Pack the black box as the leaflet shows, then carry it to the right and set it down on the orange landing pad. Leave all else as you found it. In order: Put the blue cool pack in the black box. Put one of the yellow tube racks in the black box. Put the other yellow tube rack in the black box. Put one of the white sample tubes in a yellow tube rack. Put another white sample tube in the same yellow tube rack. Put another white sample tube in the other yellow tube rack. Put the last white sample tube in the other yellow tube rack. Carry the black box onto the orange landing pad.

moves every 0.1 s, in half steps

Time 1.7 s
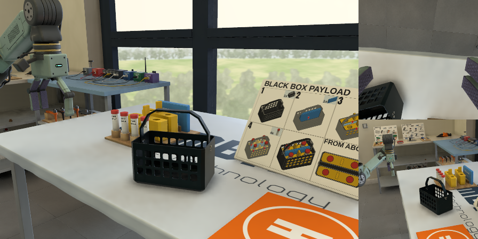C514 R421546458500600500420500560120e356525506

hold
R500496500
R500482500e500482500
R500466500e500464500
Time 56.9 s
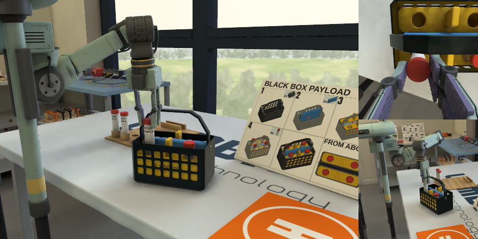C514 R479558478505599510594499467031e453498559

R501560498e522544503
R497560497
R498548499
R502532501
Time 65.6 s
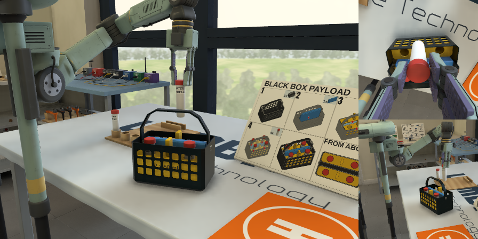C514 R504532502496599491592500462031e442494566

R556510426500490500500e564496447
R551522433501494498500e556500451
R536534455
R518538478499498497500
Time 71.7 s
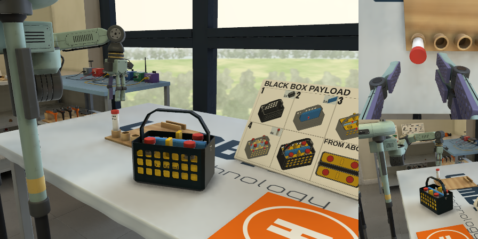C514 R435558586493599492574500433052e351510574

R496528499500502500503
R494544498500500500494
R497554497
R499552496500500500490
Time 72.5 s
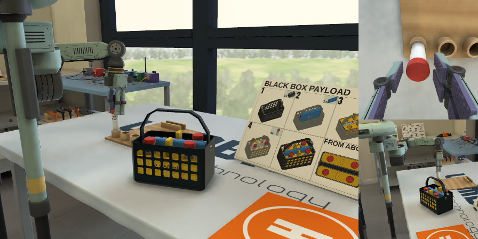C514 R434573585493599492574500432044e349517575

hold
R500500500500500500478
hold
hold
hold
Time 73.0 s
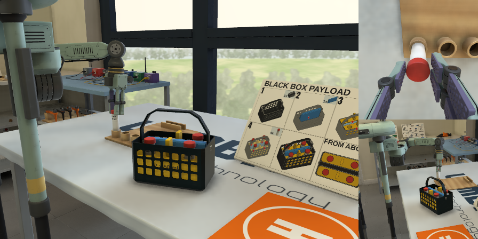C514 R434573585493599492574500432033e349517575

hold
hold
hold
hold
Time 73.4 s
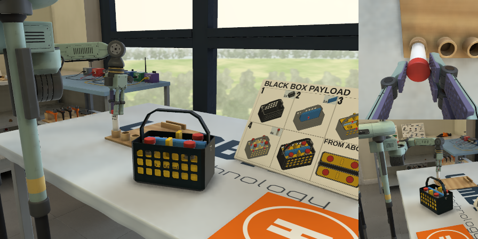C514 R434573585493599492574500432031e349517575

hold
hold
R500478500
R502456501
R507442492
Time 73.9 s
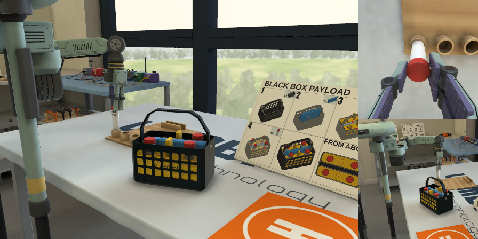C514 R434567585493599493574500432031e350515575

R516440478
R529446455500498500500
R543452432500496500500
R550458418500492500500
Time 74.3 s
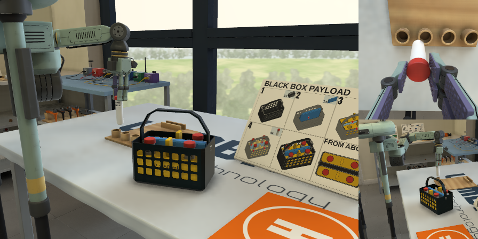C514 R442555574493600493575501434031e355507575

R549464413498490499500
R551470409498488499500
R553472408498486499500e562466510
R556474411498486499500e575490522
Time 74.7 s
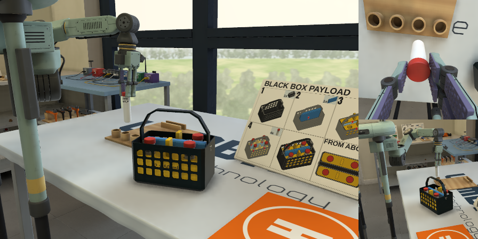C514 R453549554494600493581500441031e367497577

R558474412498486499500e586492522
R558472414498486499500e592496520
R556470413498486499500e593490511
R555472415498488499500e598496509
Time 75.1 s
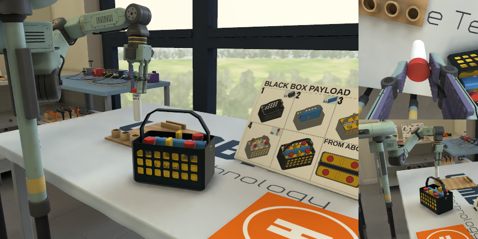C514 R465543536495599492586500450031e386496581

R556474417500486500500e606502505
R557476416500486500500e606500497
R554478412498486499500e605498488
R551476407499484497500e606496480
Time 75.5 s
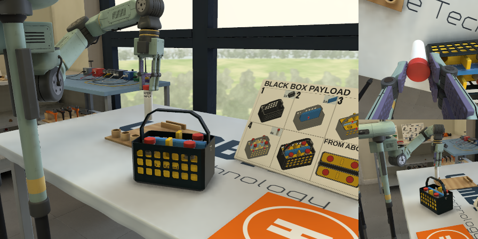C514 R477537517495599491591501459031e409495580

R549478402499484497500e610500473
R539488406500488500500e599500467
R529502419500490500500e587516472
R518518445e560522484
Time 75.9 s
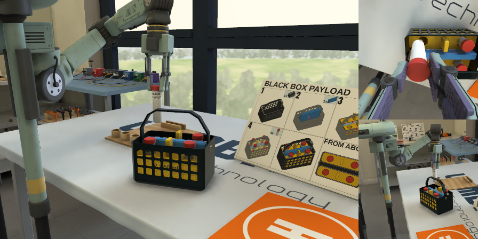C514 R485536498496600491594501467031e431495573

R512528470
R504522487
R501508496498500499500
hold
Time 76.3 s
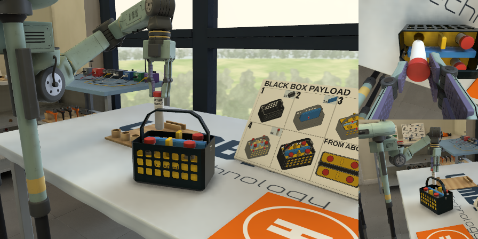C514 R486540496497599490595500467031e435497572

hold
R499520502
R499542502
R499554502
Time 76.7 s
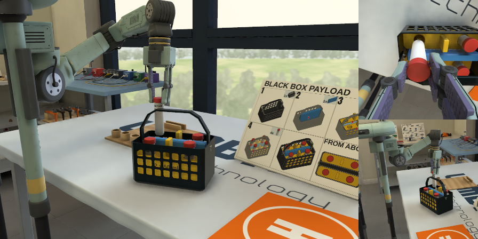C514 R486546496497599490595500467031e435499573

R499554502
R499544502
R502538501e504522508
R501544498e506526508
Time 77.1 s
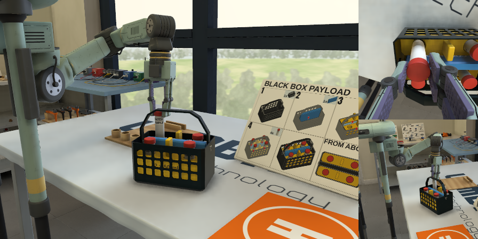C514 R486555496497599490594500467031e435504575

R499554497
R499558497
R499554497
R498546499
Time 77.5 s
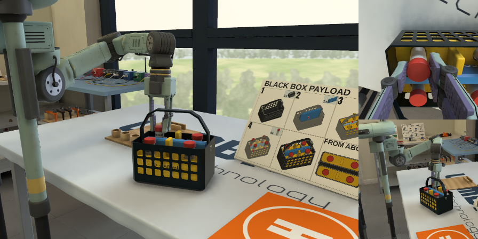C514 R486568496497599491594500467031e437509576

R500532500
R502514501
R502504501
hold
hold
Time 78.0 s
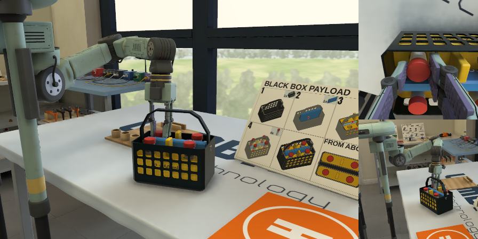C514 R486571496496599490594500467031e437510576

R500500500501500498515
R500500500501500498514
R500500500500500500500
hold
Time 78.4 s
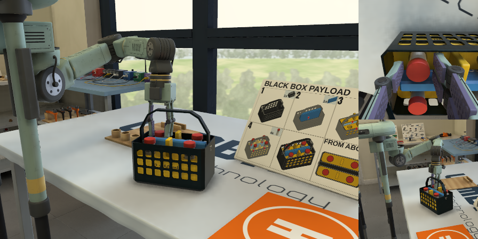C514 R486571496497599490595500467045e437510576

hold
hold
R502488501
R504466501
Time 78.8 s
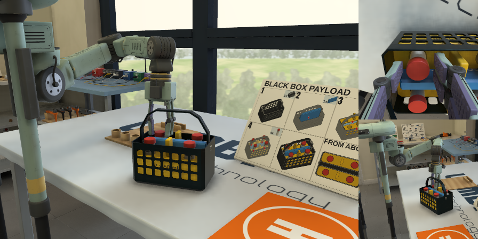C514 R486569496497599490594500467045e437510576

R504438506
R504412512e489472496
R505400510500510500500
R506404502501528498500
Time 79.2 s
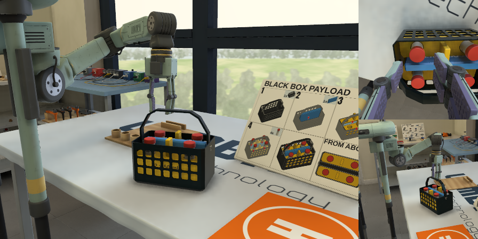C514 R487550498497599490593499462045e435504575

R511418493503544499505
R512436489503556497500
R513450487501562496500e539502477
R512458483501564496500e544508476
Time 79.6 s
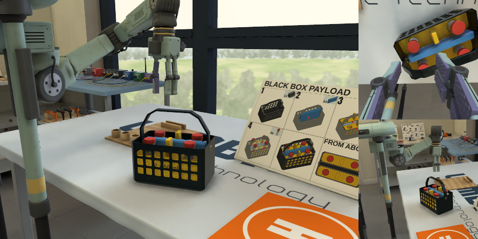C514 R490536495496600493569497428050e441501571

R513466479503566497503e545506473
R514476477504564495500e539500471
R514482475504562495503e532494473
R514484475503562497500e528492473
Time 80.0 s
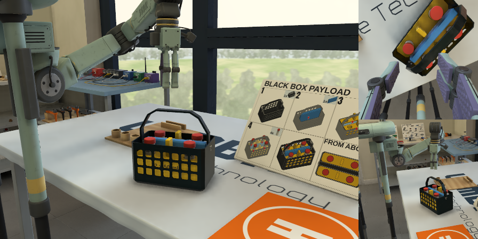C514 R493531490497600497528498404056e449501565

R515490473501564496503e525492475
R514498475501562496500e524498478
R512504477502560494500e521498480
R513512475502558494500e518502483
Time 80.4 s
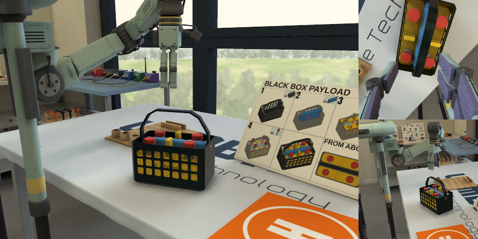C514 R496531485499600499483499401059e454500560

R510522476501546496500e509492486
R506536481501524498500e502494494
R501534490500508500504
hold
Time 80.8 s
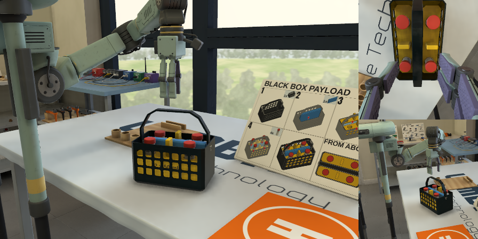C514 R497537482500600500467500406061e456500558

hold
R500500500500498500497
hold
R500500500
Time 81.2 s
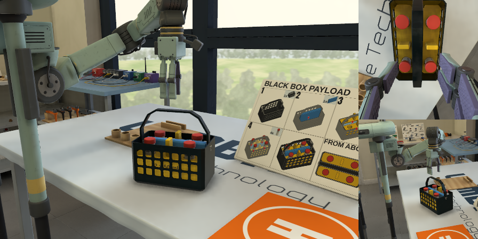C514 R497537482500600500468500405060e456500558

hold
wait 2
R500518500500500500487
R497538501500500500474
R499552502
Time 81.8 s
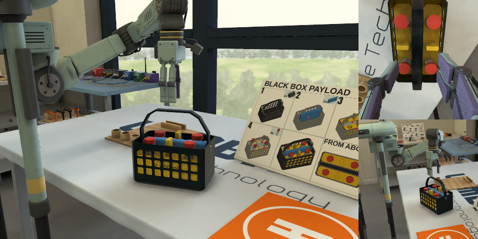C514 R497541482500600500468500405053e456502559

R502556501500502500478
R502550501
R500538500
R500522500
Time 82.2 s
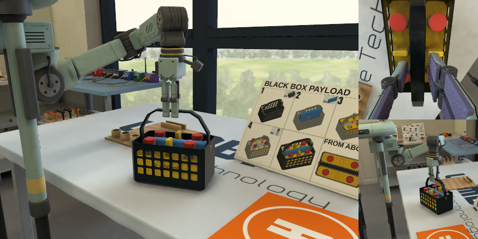C514 R497552482500600500467500406031e457507561

hold
hold
R500498500501500498469
hold
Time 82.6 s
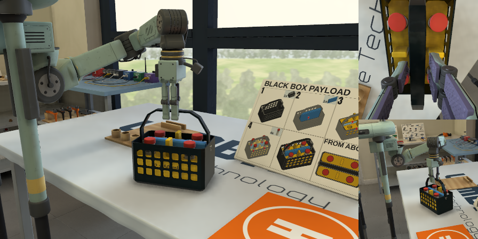C514 R497552482500600500467500406029e456507561

hold
hold
hold
hold
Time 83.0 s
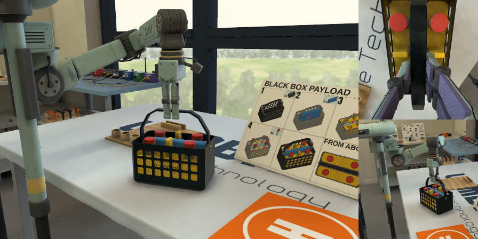C514 R497552482500600501467501406018e456507561

hold
hold
R498480499
R498458499
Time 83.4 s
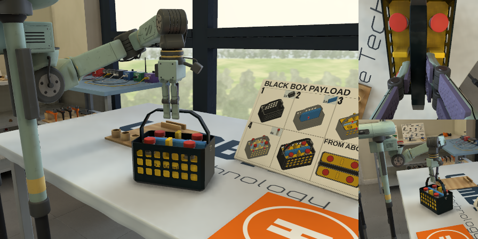C514 R497552482500600500467500406018e456506561

R501444498
R499438497
R499458497
R500480500
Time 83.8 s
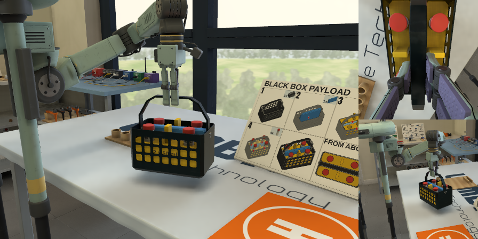C514 R497542482500600501467500406018e456502559

R500494500
hold
hold
hold
B500499499
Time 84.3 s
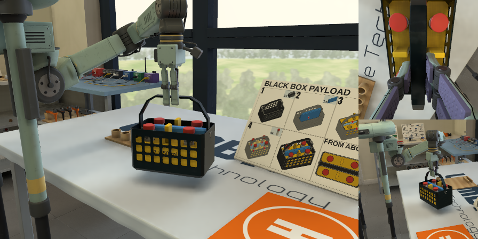C514 R497542482500600500467501406018e456502559

B500495497
B501489494
B502483491
B503478487
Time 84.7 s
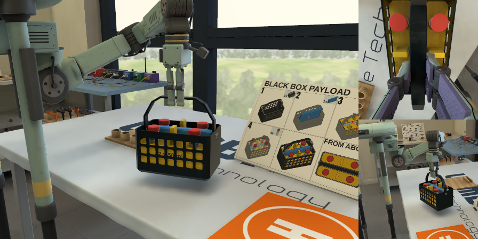C514 R502542476500600500465501406018e461502556

B503472484
B504468482
B504465481
B504462479
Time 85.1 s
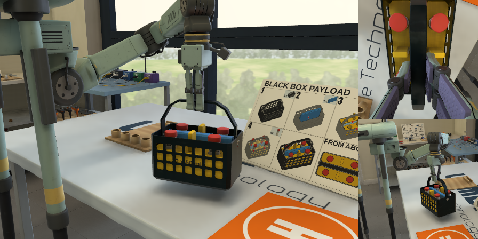C514 R515542461500600500460500408018e477502543

B504460477
B505458476
B505457475
B505457475
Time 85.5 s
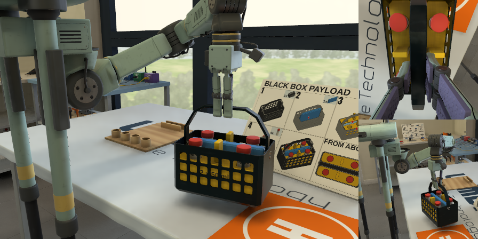C514 R531542440500600500453500412018e499502526

B505458476
B505461478
B504463479
B503467481
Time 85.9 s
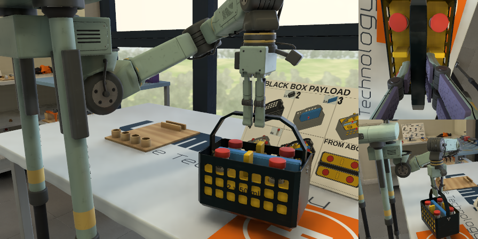C514 R544542420500600500447500415018e518502507

B503470483
B503474486
B503480489
B502485491
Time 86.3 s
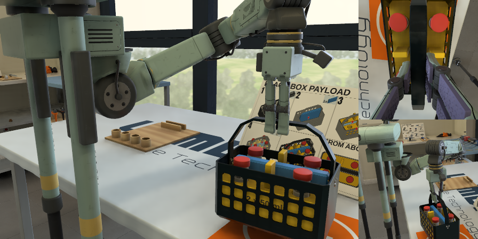C514 R551542407500600500444500417018e530502494

B501491494
B501496498
hold
hold
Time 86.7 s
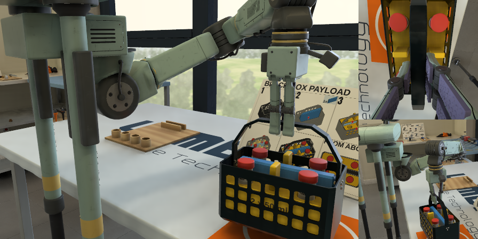C514 R552542406500600500444500417018e533502491

hold
hold
R524494501
R548498503
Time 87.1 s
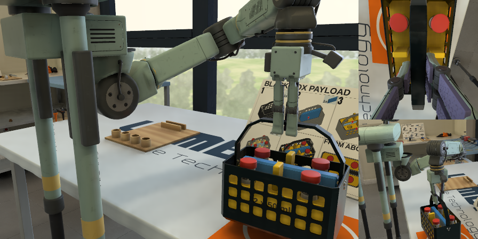C514 R555542406500600501443500418018e533502491

R558510503
R548520501
R530526502
R510528501
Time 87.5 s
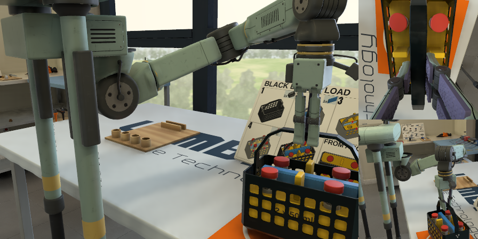C514 R564548406501600500444501417018e535505490

R498522502
R498514502
R500504500
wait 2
R500494500
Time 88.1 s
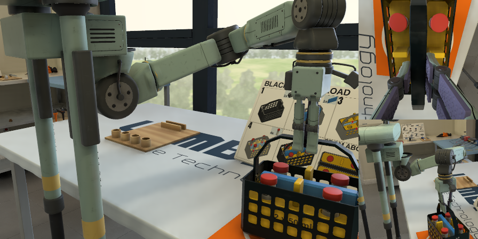C514 R564551406501600500443501418018e535507490

hold
hold
hold
R500492500
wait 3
R498500500500500500522
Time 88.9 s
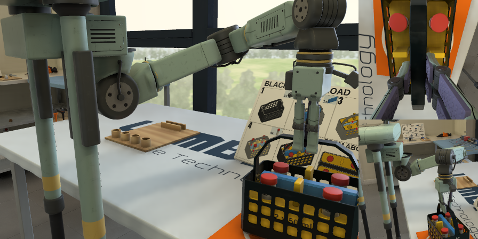C514 R564551406500600500443500418018e535507490

hold
hold
hold
hold
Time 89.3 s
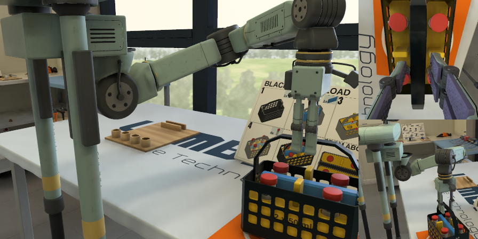C514 R564551406501600500443500418038e535507490

hold
R500496500500500500506
R500478504
R500456508500500500518
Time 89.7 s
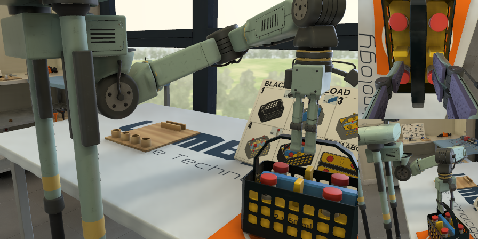C514 R564549407500600500443500418045e535506490

R498430508
R490414507500500500520
R467416510
R449428515500500500518
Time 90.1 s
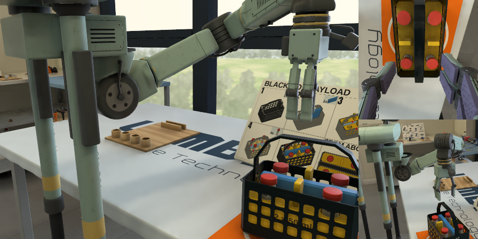C514 R561533408501600500443500418069e532498490

R449446519
R459464516
R479482509
hold
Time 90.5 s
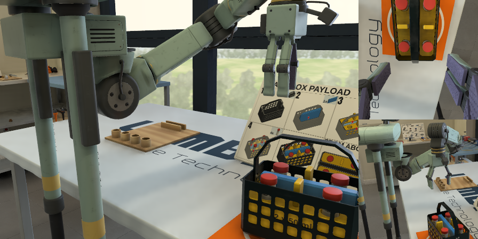C514 R553524412501600500443500418080e527493493

hold
R500502500
hold
hold
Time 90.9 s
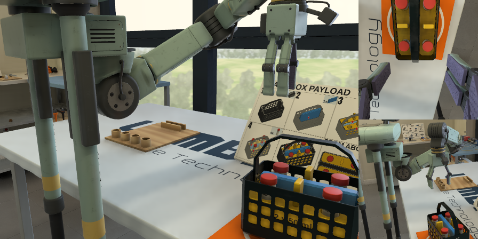C514 R553524412501600500443500418080e527493493

hold
hold
hold
hold
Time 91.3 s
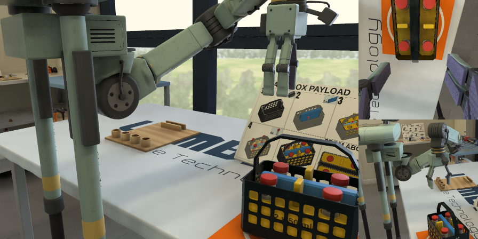C514 R553524412501600500443500418080e527493493

hold
